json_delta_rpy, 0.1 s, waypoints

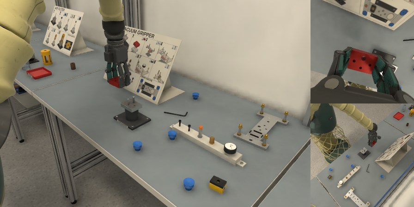R 730 -13 133, 1 0 -100, -22 -98 0, 64. Camera -61 -647 576, 76 44 -48, 50 -87 -1

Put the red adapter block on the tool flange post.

{"arm": {"position": {"x": -34.3, "y": -64.3, "z": 9.3}, "rotation": {"roll": -0.3, "pitch": 0.5, "yaw": -2.8}, "grip": 0.48}}
